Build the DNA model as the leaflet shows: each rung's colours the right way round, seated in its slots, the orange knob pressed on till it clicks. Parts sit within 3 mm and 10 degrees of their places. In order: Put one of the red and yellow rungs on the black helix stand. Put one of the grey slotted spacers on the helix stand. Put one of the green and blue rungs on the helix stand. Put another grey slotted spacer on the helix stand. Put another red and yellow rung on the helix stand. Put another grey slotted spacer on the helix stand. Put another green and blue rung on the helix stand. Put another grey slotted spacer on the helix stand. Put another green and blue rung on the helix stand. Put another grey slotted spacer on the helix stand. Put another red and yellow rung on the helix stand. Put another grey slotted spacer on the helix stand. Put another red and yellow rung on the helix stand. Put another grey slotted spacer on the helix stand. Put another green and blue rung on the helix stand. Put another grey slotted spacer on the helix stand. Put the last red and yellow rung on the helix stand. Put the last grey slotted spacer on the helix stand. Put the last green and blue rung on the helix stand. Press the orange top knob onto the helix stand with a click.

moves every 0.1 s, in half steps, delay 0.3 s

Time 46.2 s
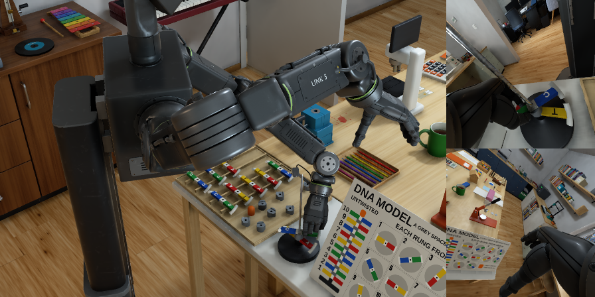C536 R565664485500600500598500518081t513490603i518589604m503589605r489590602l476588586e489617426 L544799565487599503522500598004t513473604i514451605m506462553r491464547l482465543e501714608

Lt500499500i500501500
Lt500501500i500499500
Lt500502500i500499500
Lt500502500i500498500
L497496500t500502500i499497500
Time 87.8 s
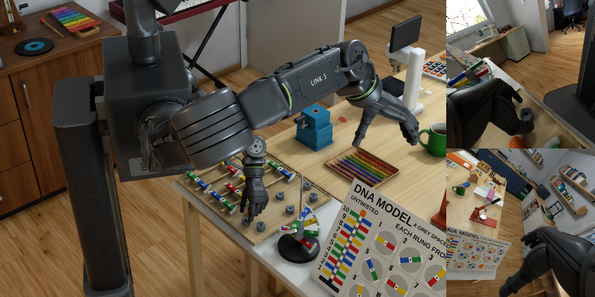C536 R565664485500600500598500518081t513490603i518589604m503589605r489590602l476588586e490617426 L503805591470594487462501592025t512487604i513435605m506463562r491466555l482467550e456719639

Lt500496500i500505500
Lt500496500i500505500
Lt500496500i500505500
L497494500t500499500i500501500
L499474499t500495499i501505499
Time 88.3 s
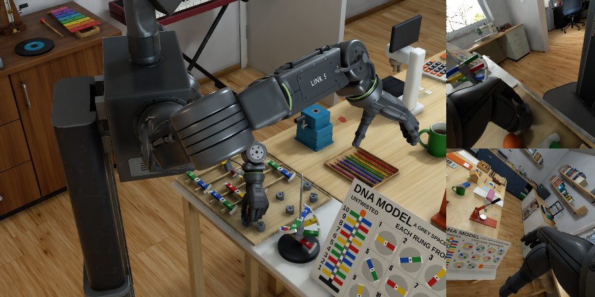C536 R565664485500600500598500518081t513490603i518589604m503589605r489590602l476588586e490617426 L503810591470594488462500593014t513480604i513443605m506463562r491466555l482467550e457722636

L500448497t501490497i502510497m500500497r500500498l501500498
L512412490499498499500t501488497i502512496
L526384484499496499500r500500497
L540364475500494500500t501488497i501512496m500500497l501500498
L547356468499492501500i501512497r500500498
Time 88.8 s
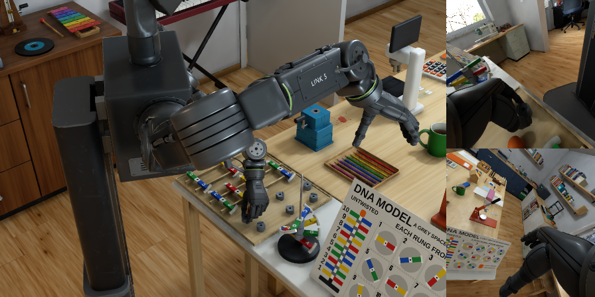C536 R565664485500600500598500518081t513490603i518589604m503589605r489590602l476588586e490617426 L503805591470595488462499593011t513478604i513445605m506463560r491466554l482467549e456720638

L554352463499490501500m500500497r500500498l500500498
L556352462499490501500
L556352462499490501500m500500498r500500498l500500498
L557352463500490500500
L560354460500488500500m500500498r500499498l500499498e552470506
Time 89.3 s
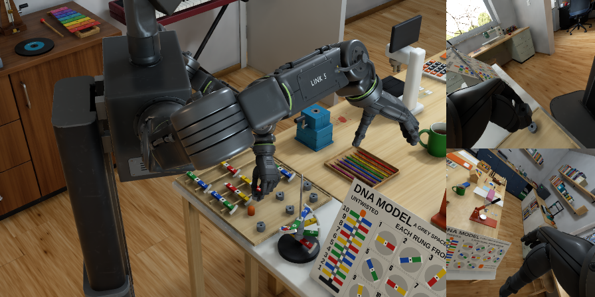C536 R565664485500600500598500518081t513490603i518589604m503589605r489590602l476588586e490617426 L512779585471595487458500591011t513478604i513446605m506463556r492466551l482467546e457711646

L564362456499488499500e564476497
L578388444497490500500
L590418437499490501500m500499499r500499499l500499499
L589454438499492501500
L574482449500494500500
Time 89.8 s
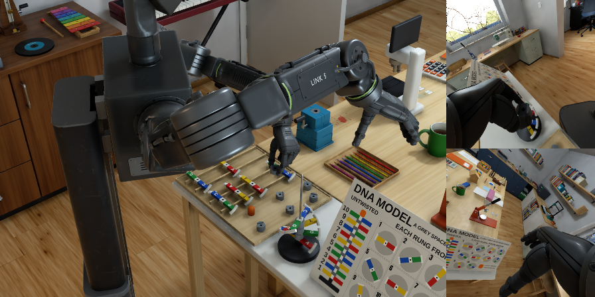C536 R565664485500600500598500518081t513490603i518589604m503589605r489590602l476588586e490617426 L523753578472595485452499587011t513478604i513446605m506463554r492466548l482466544e466705649

L546496466
L522500482
L506500494
hold
hold
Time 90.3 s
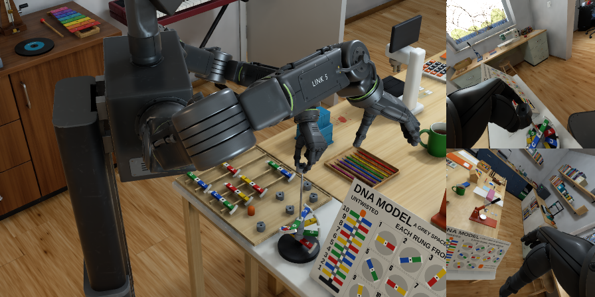C536 R566665485500600500598500518081t513490603i518589604m503589605r489590602l476588586e489617426 L540743567472594483447499585012t513478604i513446605m506462553r492465548l482465543e482707640

hold
L499504501500498497500
L497506503498496496500
L496510504
L496510502
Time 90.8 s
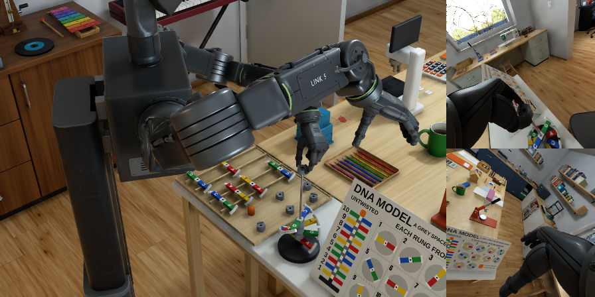C536 R565664485500600500598500518081t513490603i518589604m503589605r489590602l476588586e489617426 L541743567472595483447500585012t513478604i513446605m506462553r492465548l482465543e483707639

L497510500
L497512500
L499512501
L497512500
L497508500
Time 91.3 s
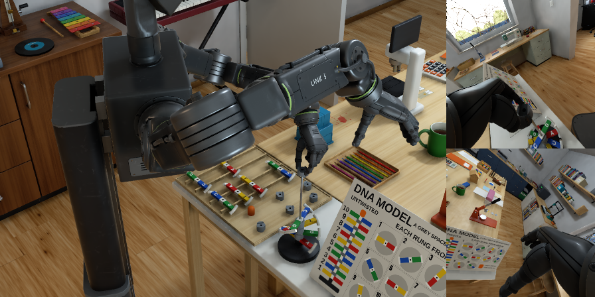C536 R565664485500600500598500518081t513490603i518589604m503589605r489590602l476588586e489617426 L540745567474595482446501584012t513478604i513446605m506462553r492465548l482465543e481708640

hold
hold
hold
L499512501
L499528501
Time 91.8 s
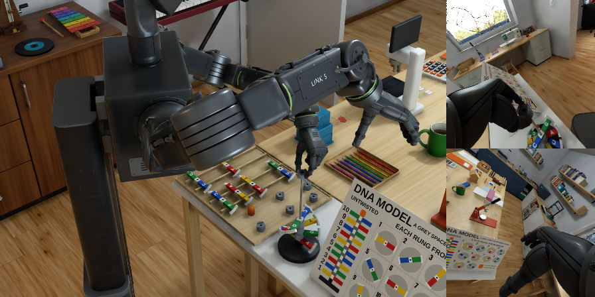C536 R565664485500600500598500518081t513490603i518589604m503589605r489590602l476588586e489617426 L540747567474595482446501584012t513478604i513446605m506462553r492465548l482465543e481708639

L497560500
L497590500
L497616500
L497628500
L497630500
L497622500
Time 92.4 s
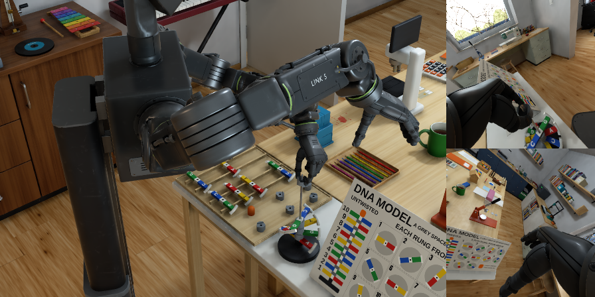C536 R565664485500600500598500518081t513490603i518589604m503589605r489590602l476588586e489617426 L540753567474595482446501584012t513478604i513446605m506462553r492465548l482465543e480711637

L497598500
L497570500501500499500
L499538501501506499500
L497518500501510499500
hold
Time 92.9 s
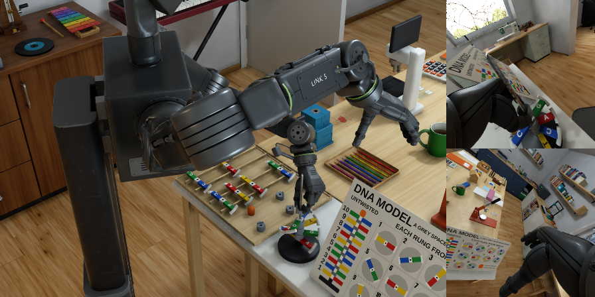C536 R565664485500600500598500518081t513490603i518589604m503589605r489590602l476588586e489617426 L540779567474595482446501584012t513478604i513446605m506462553r492465548l482465543e478719629

hold
hold
hold
L499500501t499491498i501509497r500499499
Lt500497499i501503499r500499500
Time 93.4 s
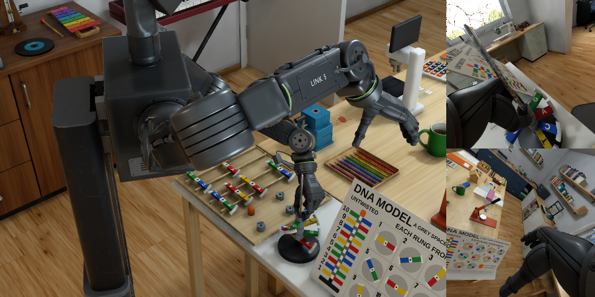C536 R565664485500600500598500518081t513490603i518589604m503589605r489590602l476588586e489617426 L540784567473595483449501586012t513478604i513446605m506462553r492465548l482465543e479721627

Lt500501500i500499500r500501500
Lt500501500i500499500r500501500
Lt500502500i500498500
L497498500t500502500i500498500
L497494500t500505500i500493500m500500501r500500501l500500501
L499488501t500507500i500491500m500501505r500501503l501502502
L506470506t499505500m500502506l500501504
L515454514m500501506r500501505l500501503
L524452542m499500505
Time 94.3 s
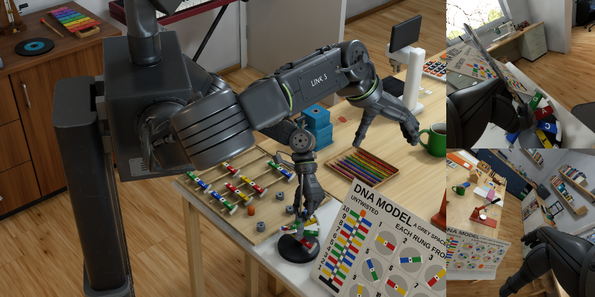C536 R566664485500600500598500518081t513490603i518589604m503589605r489590602l476588586e489617426 L541784567473595483450501586018t513482604i513441605m506462553r492465547l482465543e480721627

L522462570500504500500t500501500r500500503l500500503
L481484590501520499500r500500503
L432502598501536496500r500500502e462472555
L392520599504552493500l501500502
L374532598503562491500
